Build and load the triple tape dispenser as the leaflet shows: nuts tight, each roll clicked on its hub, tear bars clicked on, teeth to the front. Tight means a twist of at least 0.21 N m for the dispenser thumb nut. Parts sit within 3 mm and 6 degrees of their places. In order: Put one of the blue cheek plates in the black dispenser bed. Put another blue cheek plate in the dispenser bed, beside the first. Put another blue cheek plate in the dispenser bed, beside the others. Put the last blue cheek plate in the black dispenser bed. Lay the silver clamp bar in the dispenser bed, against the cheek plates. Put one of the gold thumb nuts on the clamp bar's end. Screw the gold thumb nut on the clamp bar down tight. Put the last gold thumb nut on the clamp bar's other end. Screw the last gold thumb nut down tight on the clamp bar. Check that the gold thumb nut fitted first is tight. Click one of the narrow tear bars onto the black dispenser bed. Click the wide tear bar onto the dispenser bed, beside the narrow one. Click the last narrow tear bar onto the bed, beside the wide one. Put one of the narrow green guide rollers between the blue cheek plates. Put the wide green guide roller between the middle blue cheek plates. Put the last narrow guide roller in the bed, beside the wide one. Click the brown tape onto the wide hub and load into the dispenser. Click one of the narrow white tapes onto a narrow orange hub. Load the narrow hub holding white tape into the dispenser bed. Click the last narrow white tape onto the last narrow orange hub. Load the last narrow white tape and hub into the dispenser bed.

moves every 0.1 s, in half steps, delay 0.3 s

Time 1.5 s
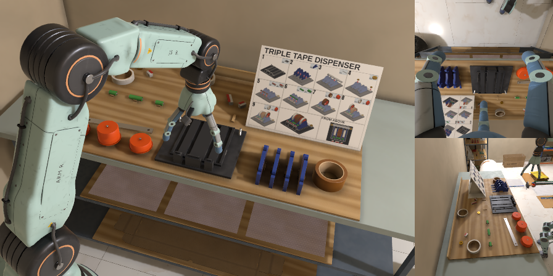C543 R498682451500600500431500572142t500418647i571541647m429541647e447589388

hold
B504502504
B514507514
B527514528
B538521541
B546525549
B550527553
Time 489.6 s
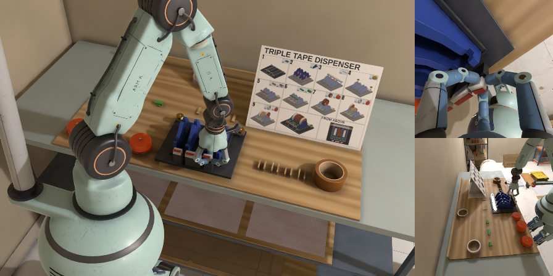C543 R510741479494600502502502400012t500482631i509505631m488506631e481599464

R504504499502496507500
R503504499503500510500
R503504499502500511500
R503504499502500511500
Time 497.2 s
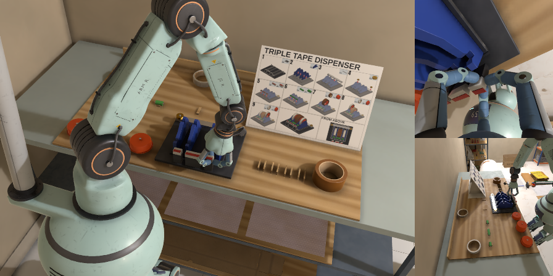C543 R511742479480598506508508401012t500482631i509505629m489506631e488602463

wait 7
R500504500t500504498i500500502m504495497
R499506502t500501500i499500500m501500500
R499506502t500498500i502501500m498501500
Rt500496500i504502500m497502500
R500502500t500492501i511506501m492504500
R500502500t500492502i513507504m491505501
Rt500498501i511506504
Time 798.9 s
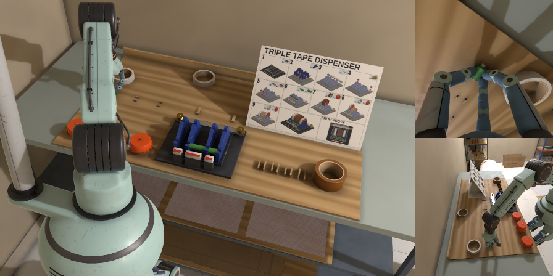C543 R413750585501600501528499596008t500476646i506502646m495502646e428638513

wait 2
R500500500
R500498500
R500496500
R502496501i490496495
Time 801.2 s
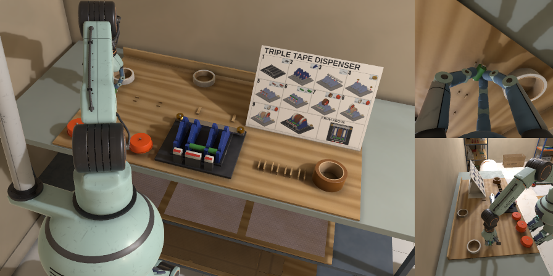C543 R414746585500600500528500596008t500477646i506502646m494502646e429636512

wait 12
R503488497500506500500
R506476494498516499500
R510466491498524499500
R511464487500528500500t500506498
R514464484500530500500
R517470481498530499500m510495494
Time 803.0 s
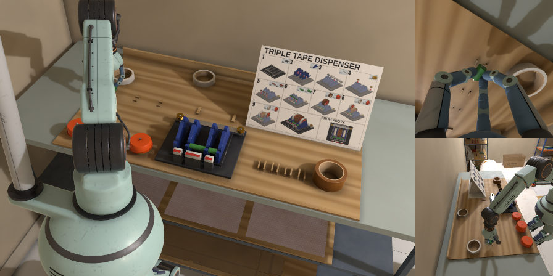C543 R415743584501600500536500593008t500477646i506503646m494502646e429634512

R522474478499530497500
R526476475501530496500i490495494
R528478469501530496500
R530482468501532496500
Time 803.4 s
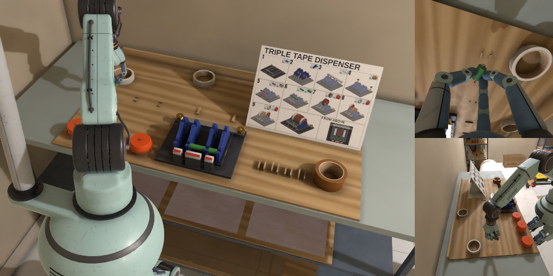C543 R418735580501600499556500583008t500477646i506503646m494502646e431627508

R529486470501530496500
R529486472501530496500
R528484469499530496500
R528484469499530496500
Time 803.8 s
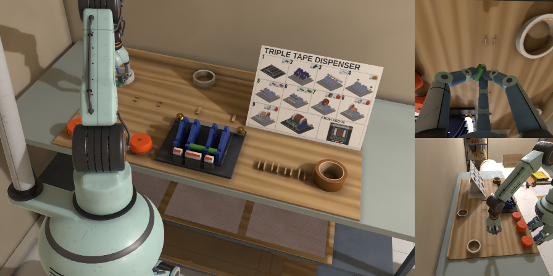C543 R425731574503600500574497567008t500477646i506503646m494502646e434619503

R527484471501530496500
R526484473501532496500
R527486471501530498500
R528486469501530498500
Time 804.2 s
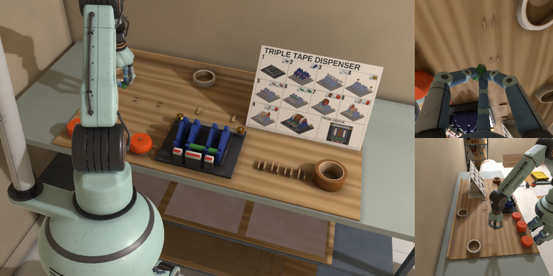C543 R431728567506600500587494549008t500477646i506503646m494502646e436613498

R528484469499530496500
R528486469499530496500
R525486471501530496500
R527486471501532496500
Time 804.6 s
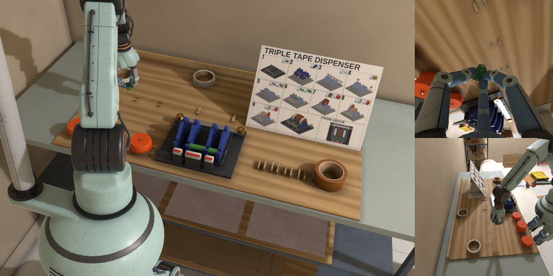C543 R437724560508600500596492527008t500477646i506503646m494502646e439608493

R529484472501532496500
R529486472499530496500
R526488473499530496500
R526488473501530496500
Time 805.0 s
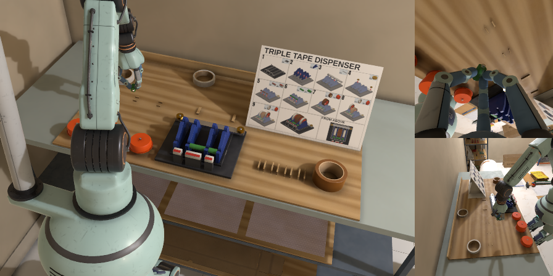C543 R443721554511599498599489503008t500477646i506503646m494502646e441604488

R527488471499530496500
R527490471499530497500
R528492469495530496500
R526494469492530497500
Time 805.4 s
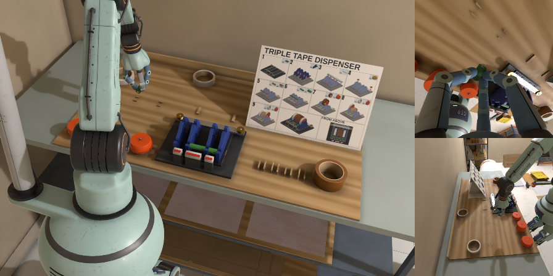C543 R449718548513599496597487481008t500477646i506502646m494502646e443600484

R525496471491528497500
R525496471491528497500
R523496470491530497500
R526496469491530497500
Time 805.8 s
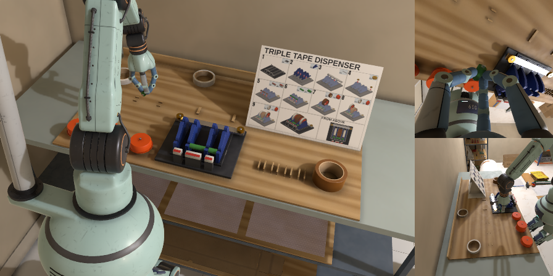C543 R455717540513599490590484459008t500477646i506502646m494502646e445598481

R525498471491528497500
R523500470491530497500
R523500470491530497500
R526500469491530497500
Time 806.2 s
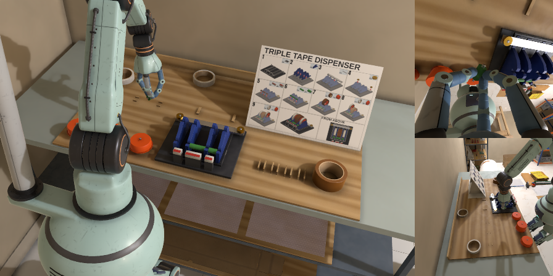C543 R461716533512597480579479442008t500477646i506502646m494502646e447598480

R526500469491530497500
R524498468491528497500
R524498468491528497500
R526498469491530497500
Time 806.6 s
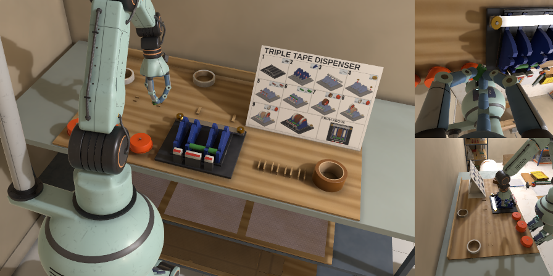C543 R466716526508595471563472427008t500477646i506502646m494502646e450598480

R526498469491530497500
R526498469491530497500
R526498469492528497500
R528498469492528497500
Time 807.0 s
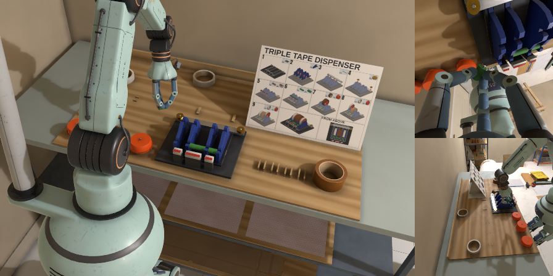C543 R471715519503593463544466417008t500477646i506502646m494502646e453598479

R528498467491530497500
R528498467491530497500
R529498466491528497500
R529502464490528499500
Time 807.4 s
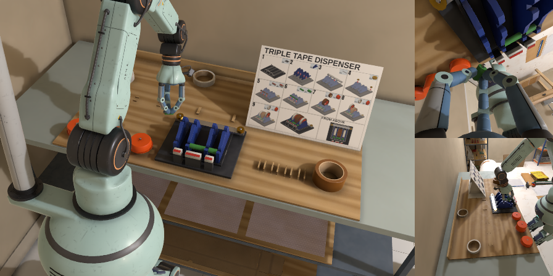C543 R477715511496591458525460412008t500477646i506502646m494502646e457598478

R529508466491530497500
R522516472491530495500
R516528478493526491500
R512540485495524490500
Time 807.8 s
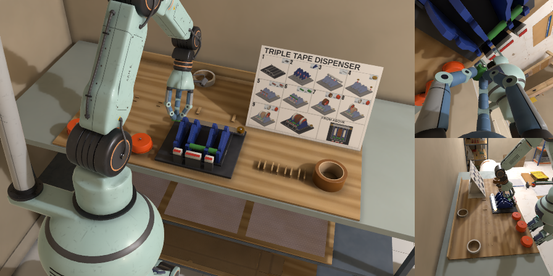C543 R483715503487588453504454412008t500477646i506502646m494502646e462599478

R510552491497516490500
R507556492498508495500
R504548495
R500530500
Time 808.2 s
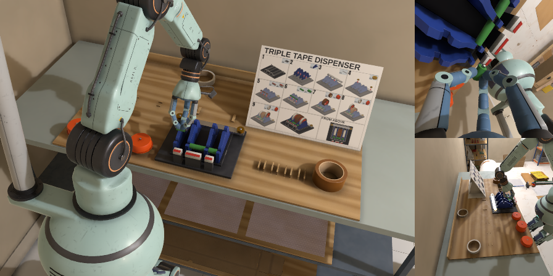C543 R486722499483586452484450415008t500477646i506502646m494502646e467602480

R499516502
hold
R500500500
hold
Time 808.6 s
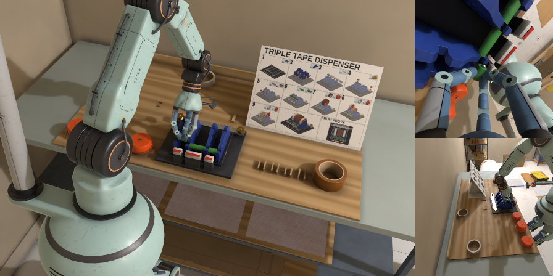C543 R487731498483586452481449416008t500477646i506502646m494502646e470607485

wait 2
R501504498
R503506499
R502506501
R500504500
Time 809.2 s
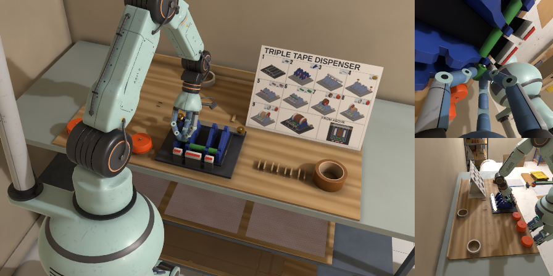C543 R487731498484586452481449416008t500477646i506502646m494502646e470607485

R500504500
hold
R500502500
R498502499
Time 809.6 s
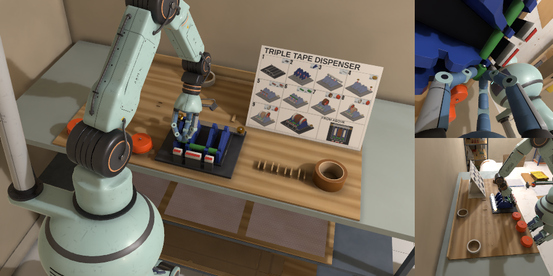C543 R487732498484586452481449416008t500477646i506503646m494502646e471608485

hold
R500500500
hold
hold
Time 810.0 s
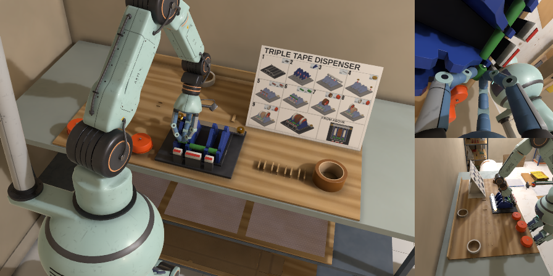C543 R487733498484586452481449416008t500477646i506503646m494502646e471608486

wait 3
R500498500
hold
hold
R499500502
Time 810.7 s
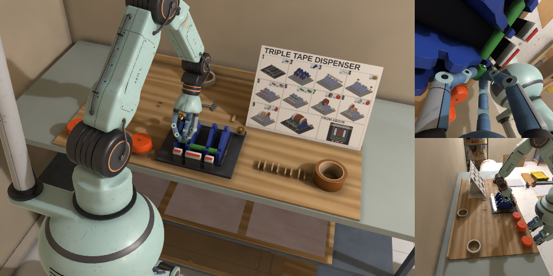C543 R487733498484586452481449416008t500477646i506503646m494502646e471608486

hold
hold
hold
hold
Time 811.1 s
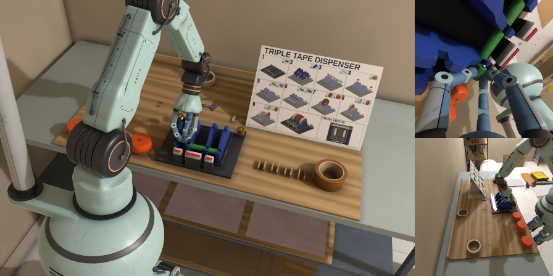C543 R487732498484586452481449416008t500477646i506503646m494502646e471608485

hold
R500502500
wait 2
R500502500
hold
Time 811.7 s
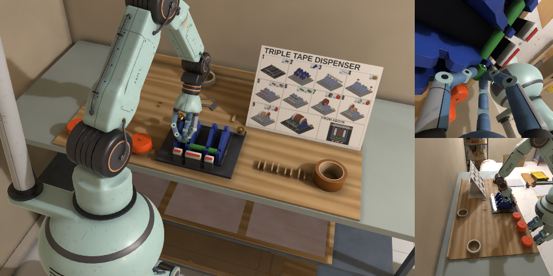C543 R487733498484586452481449416008t500478646i506503646m494502646e471608486

R498502499
R500500500
hold
Rt500506498
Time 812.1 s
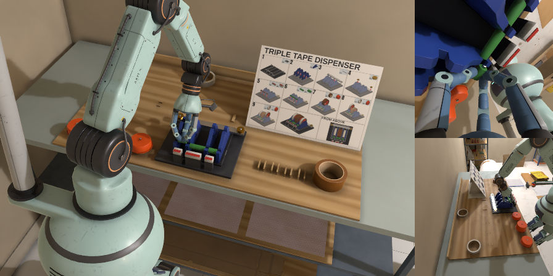C543 R487733498484586452481449416008t500478646i506503646m494502646e471608486

hold
hold
hold
R498498499
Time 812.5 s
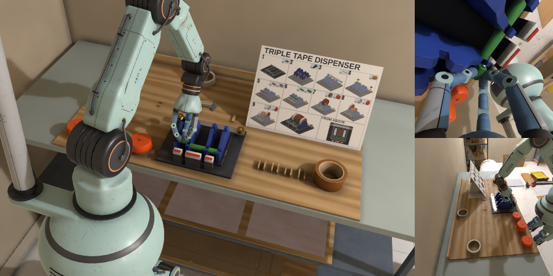C543 R487733498484586452481449416007t500478646i506502646m494502646e471608486

hold
R500498500502502501500t500505498i490495495m510496495
R501500498501504503500t500502500i492498497m508498497
R501502498501502504500
R501502498501502504500t500502499i492498496
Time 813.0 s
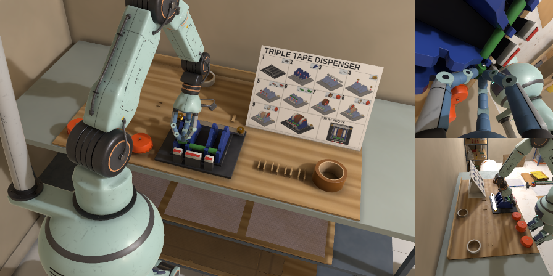C543 R487732498484586452481450416005t500480645i506501646m494500646e470608485

R501502498502504505500
hold
R501500498501502503500
R500500500499500502500
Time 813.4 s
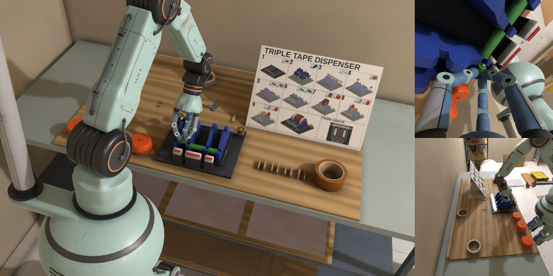C543 R487732498481586453481450416006t500480646i506501647m494500646e471608485

hold
Rm508499496
Rt500499500i495499497m505500497
hold
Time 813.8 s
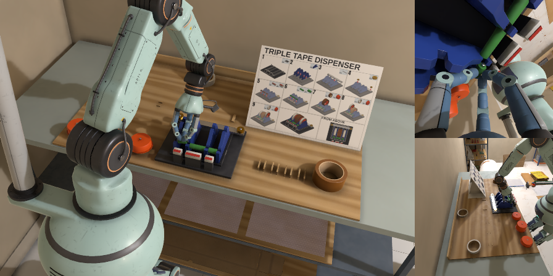C543 R487732498478586454481450415006t500480645i506501646m494500646e472608485

Rt500500501m506500498
Rt500501500i494499498
Rm506500498
Rt500502500i492498497m507499497
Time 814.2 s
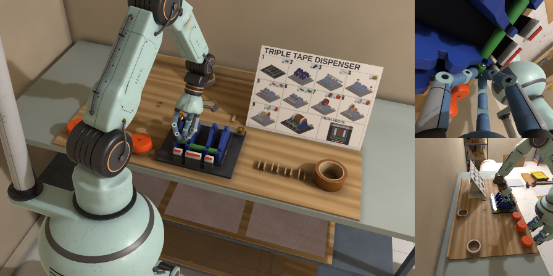C543 R487732498478586454481450415006t500479645i506501646m494500646e472608485

Rt500501500i493499497m506499497
hold
Rm507499497
R498502499
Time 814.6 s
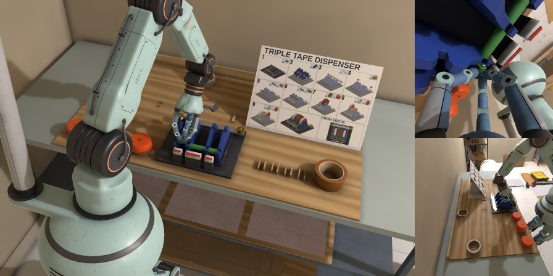C543 R487732498478586454481450415006t500480646i506501647m494500647e472608485

hold
Rt500502500i493498497
R499500497t500502499i492498496m508498496
R496502499t500503499i491497496m509498496
Ri491497495
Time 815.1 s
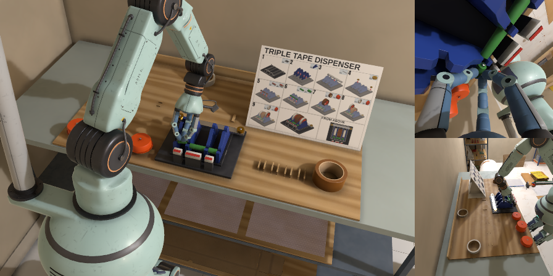C543 R487733498478586454481450415006t500480646i506501647m494500647e472608485

Rt500503499
Rt500503499i489497494m511498494
Rt500501502i497502500m502503500
hold
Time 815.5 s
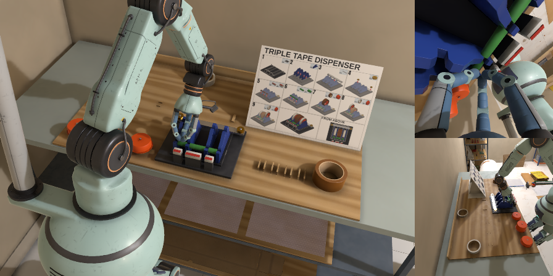C543 R486733498478586454481450415004t500482645i506500647m495499647e472608485

Rt500501502
Rt500504500
Rt500505500
Rt500503500i501502499m499503499
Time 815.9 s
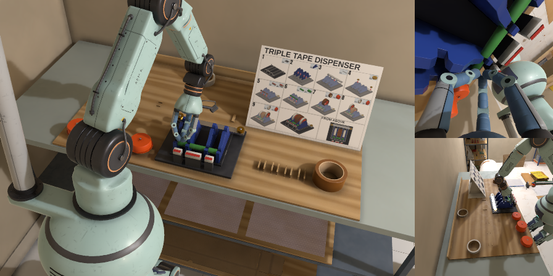C543 R486733498478586454481450415004t500483646i506502648m494501648e472608485

R501486504t500495500i509506499m491507499
R503464510t500498500i504503499m496504499
R507454511503496499500t500490500i512507499m488507500
R509456510503492497500t500481500i519511500m481511500
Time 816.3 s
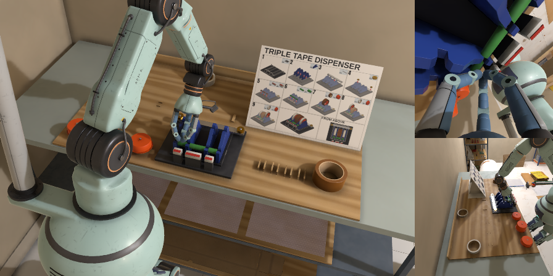C543 R486732498478586454481450415003t500488647i507503648m493503647e472608485

R514458507508484496500t500474500i525515500m475514500
R524458504513474494500t500479500
R530460500513470492500m488507500
R531464496513470492500t500496500
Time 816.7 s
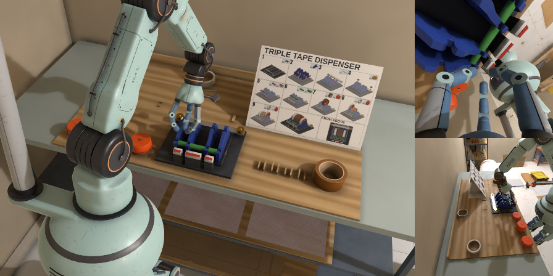C543 R488723501481588455484453413035t500473647i521512647m479512647e469604481

R534470495515470493500
R537476492515468493500t500498500i502501500m498501500
R539484492513468494500t500486500i512507500m488507500
R539490490507466498500t500475500i522513500m478513500
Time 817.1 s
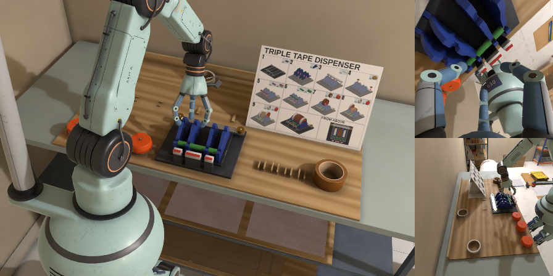C543 R495715501495593463502463407070t500457647i537521647m463521647e464597473

R544494490504466501500t500472500i527516499m473516499
R546498488503466503500m480512499
R551502486503464503500t500488499i511506499
R553504482504464501500t500493500
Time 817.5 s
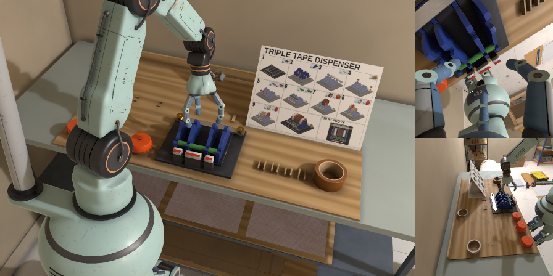C543 R504712499506595471524470408103t500439647i551530648m449529648e462593466

R553506482504466501500
R555506481503466503500t500499500
R555504483503466503500t500501500
R555504483503464503500
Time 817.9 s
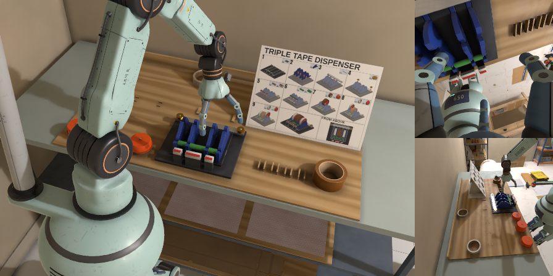C543 R515712496511596476549474417138t500422647i567539646m434538647e465592464

R552504484503464503500
R554502485504466501500
R556502485504466501500
R556504485503464503500
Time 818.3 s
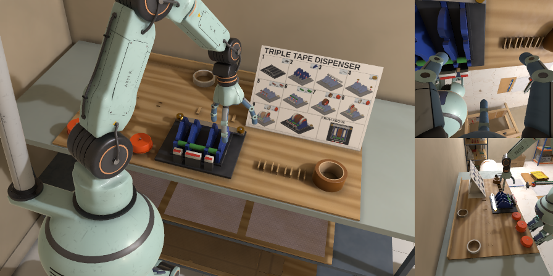C543 R527713492513597481570477432138t500423647i567538647m434538647e469593463

R556506484503464503500
R555506481504466501500
R555506481503466503500
R552504484503466503500
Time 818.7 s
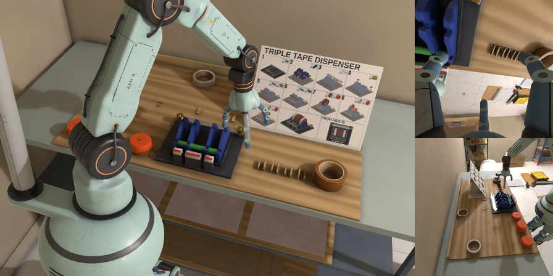C543 R540714489515598488586481452138t500423647i567538647m434538647e474594461

R554504485503464503500
R555506481504464501500
R557508482502466501500
R559508482502466501500
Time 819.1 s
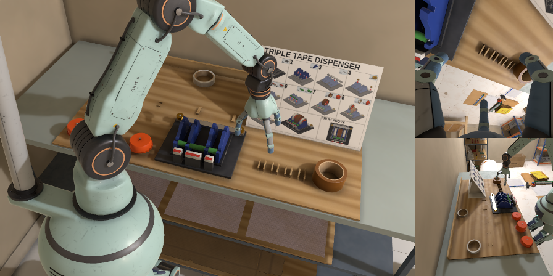C543 R551715486515599495596484476138t500423647i567538647m434538647e481597460

R558510484502464501500
R561512483501464498500
R561516483501466498500
R561520483501466498500
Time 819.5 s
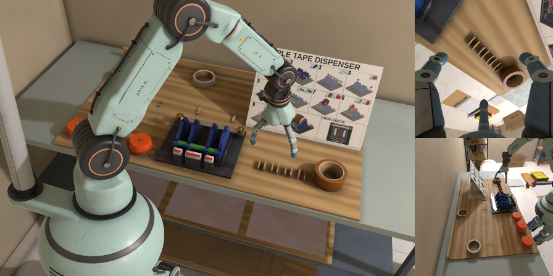C543 R564717482514599500599486502138t500423647i567538647m434538647e489601458

R562520481501464496500
R564518480501464496500
R564516480501464498500
R562516479501466498500
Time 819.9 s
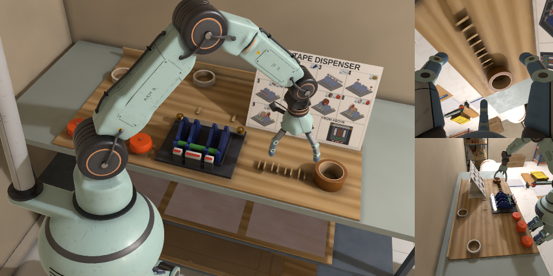C543 R577721478514599504595486528138t500423647i567538647m434538647e499608457

R564518480501466496500
R566524480501466496500
R557534482501472498500
R543542487501480498500
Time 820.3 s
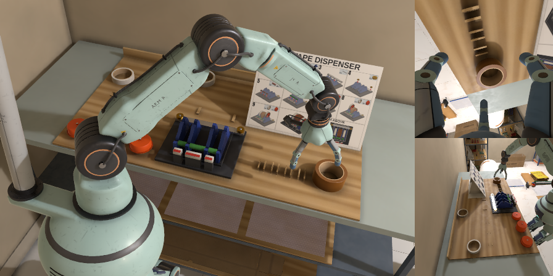C543 R591724474513599509584484553138t500423647i567538647m434538647e509616454

R528542493501488498500
R516536497
R507524498
hold
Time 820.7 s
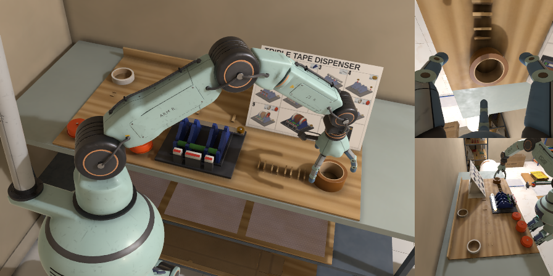C543 R602732471512599512572483568138t500423647i567538647m434538647e518628451

hold
R500500500
hold
hold
